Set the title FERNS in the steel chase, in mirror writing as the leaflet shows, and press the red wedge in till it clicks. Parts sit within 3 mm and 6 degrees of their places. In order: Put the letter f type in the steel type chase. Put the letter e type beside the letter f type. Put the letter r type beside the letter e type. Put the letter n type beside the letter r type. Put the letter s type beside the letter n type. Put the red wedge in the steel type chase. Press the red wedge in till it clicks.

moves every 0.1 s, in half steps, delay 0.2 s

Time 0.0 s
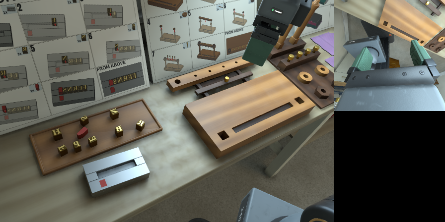C550 R558581362499600500539500592094e592528285

hold
R489508497500502500500
R474518495500506500500
R457530491500510500500
R446536489500514500500
R438542487500516500500
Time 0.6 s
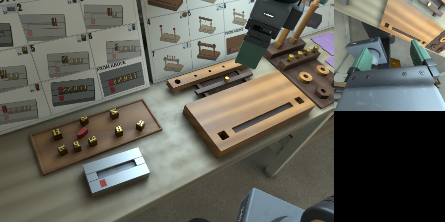C550 R555582362500600500541500591094e592528285

R432546486500516500500
R427550484500518500500
R422550485501520502500
R423550486499520503500
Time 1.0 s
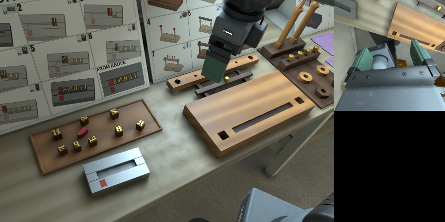C550 R541592359500600500552500586094e589528290

R426550487499518503500
R429548488500516500500
R436542488500516500500
R444538490501514502500
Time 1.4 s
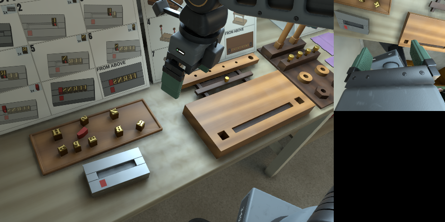C550 R525603356500600500563500578094e582529296

R454532491499512503500
R468520494
R486508500
R498502501
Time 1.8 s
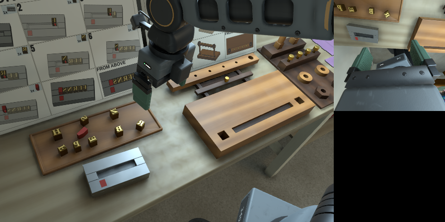C550 R515610353500600500570500572094e575531301

hold
hold
R494506490
R484518477500496500500
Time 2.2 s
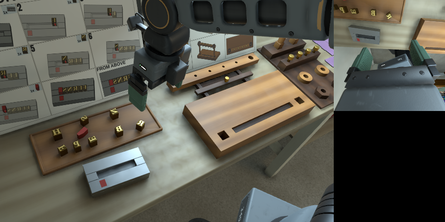C550 R513611353499600500570500571094e573531302

R470530462500494500500
R460538454500492500500
R454542449500490500500
R455544446500488500500
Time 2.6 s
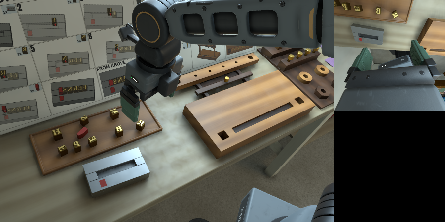C550 R509615348499600500568500573094e572532302

R461538452500490500500
R468532459500492500500
R477522474
hold
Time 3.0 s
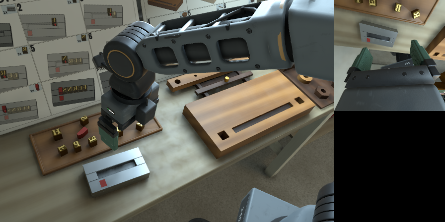C550 R500624337500600501563500578094e566534301

R499502498
R500500500
hold
R488502503
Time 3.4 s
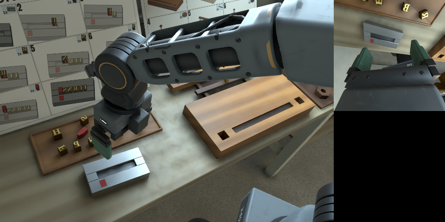C550 R498626335500600501562500579094e563534301

R470508505
R448516507
R433520509
R427522512
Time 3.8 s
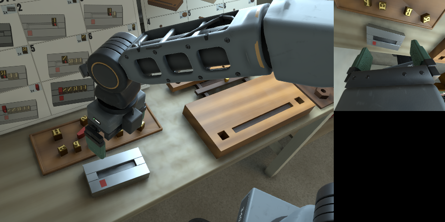C550 R494627335500600500562500579094e561536302

R426522510
R433518509
R441516508
R461510505
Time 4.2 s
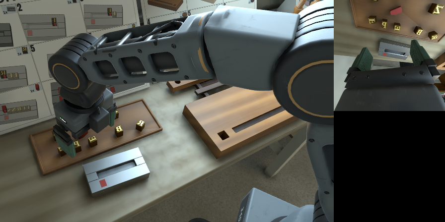C550 R479632337500600500562500579094e549543306

R482506502
hold
hold
hold
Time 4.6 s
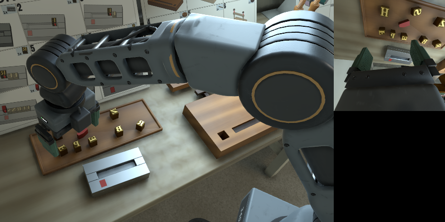C550 R472634338500600500562500579094e542549308

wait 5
R496506500500502500460
R491512501500506500460
R488518500500510500460
R487522501500512500500
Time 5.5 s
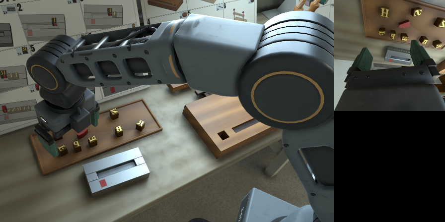C550 R471634338500600500563500578094e542549308

R485524502500514500460
R484526501500514500460
R486524500500514500460
R486524500500512500460
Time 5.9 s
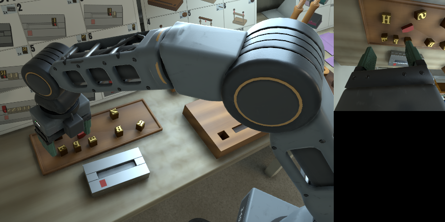C550 R469638339500600500568500573073e539552309

R488520500501512502500
R490516499501510502500
R496508500
hold
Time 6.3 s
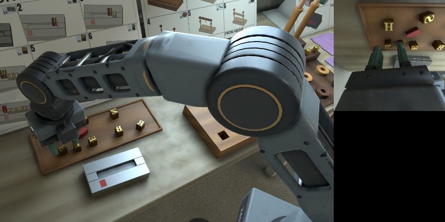C550 R466644338500600501576500565032e536556309

hold
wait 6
R500504500
R499508498
R499512498
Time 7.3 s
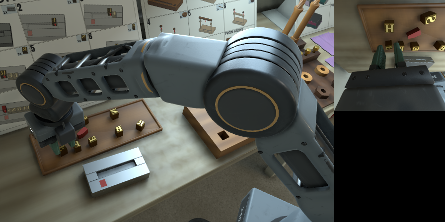C550 R465644339499600501576500564024e535556310

R498512501
R498514501
R498514501
R500512500
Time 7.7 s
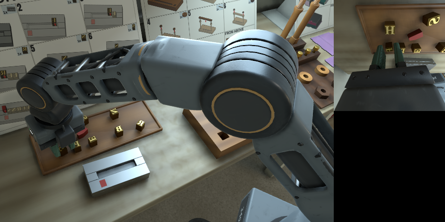C550 R465647338500600501576500564024e534557310

R500510500
hold
hold
hold
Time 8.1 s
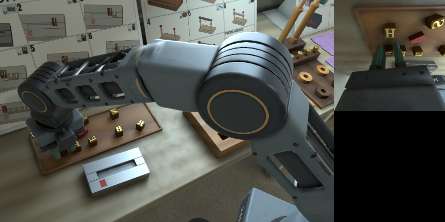C550 R465649338500600501576500564024e533558310

R500500500500500500496
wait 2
R500500500500500500496
hold
R500500500500500500496
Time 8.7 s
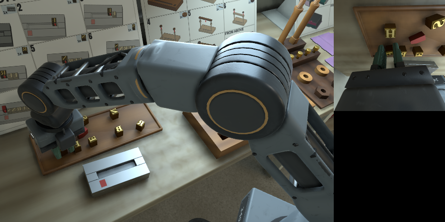C550 R465649338500600501576500564020e533559310

hold
R500500500500500500496
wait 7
R500490500
R500478500
R500460500
R501450502500502500500
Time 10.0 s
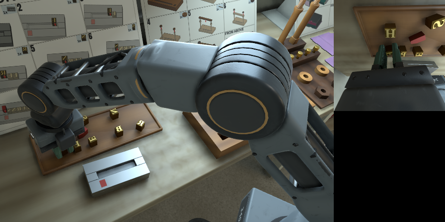C550 R465649338500600501576500564016e534558310

R507456500500512500500
R517470497500524500500
R523486495499530498500
R526494496499532498500
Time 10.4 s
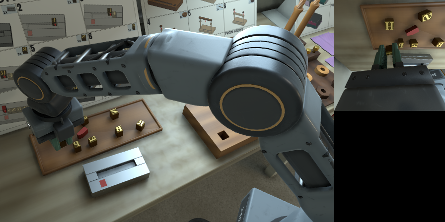C550 R465641339499600501577500563016e536555309

R528500497500534500500
R527500495500536500500
R527500495500534500500
R526500496500534500500
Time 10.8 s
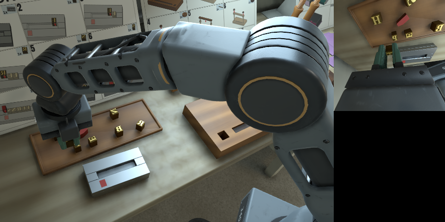C550 R471638337500600501591500542016e540551308

R527498498500534500500
R526498496500534500500
R526500496500534500500
R525500494500534500500
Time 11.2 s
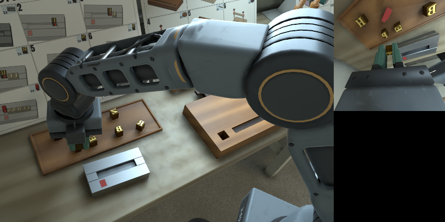C550 R476638336500600501598500521016e544547307

R526500496500534500500
R527500495500534500500
R527500495500534500500
R527498495500534500500
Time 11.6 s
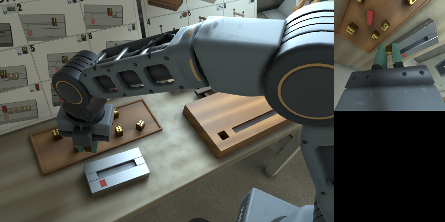C550 R482638335500600501600500493016e547544306

R527498498500534500500
R527498498500534500500
R526500496499536498500
R525500494499534498500
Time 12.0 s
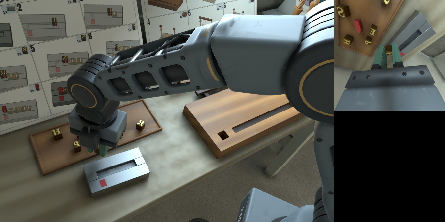C550 R487638334500600501595500469016e551541305

R527500495500534500500
R527498495501534502500
R527498495500534500500
R526498496500534500500
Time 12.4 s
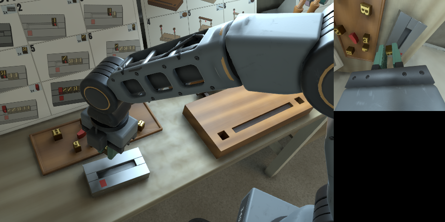C550 R493638333500600501584500446016e555539304

R526500496500534500500
R527500498500534500500
R528500497499534498500
R526500496499534498500
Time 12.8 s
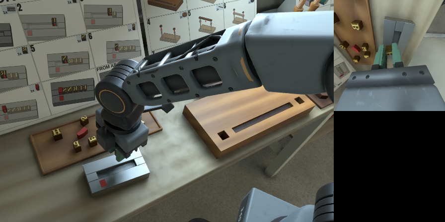C550 R498638332500600501568500427016e559537303

R521508496500528500500
R515516498500520500500
R508518497500512500500
R503518498
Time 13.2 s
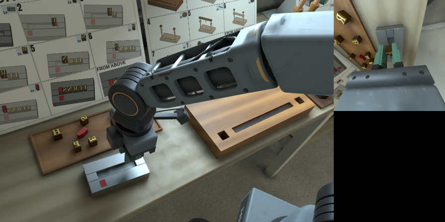C550 R503639331501600500549500413016e562535302

hold
hold
hold
hold
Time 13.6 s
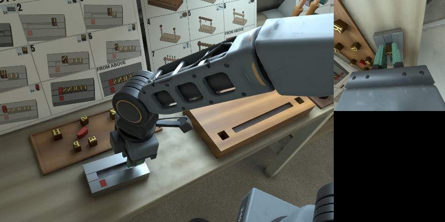C550 R505642331501600500544500410016e561536303

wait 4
R500504500
R500508500
R500512500
R500512500
R500514500
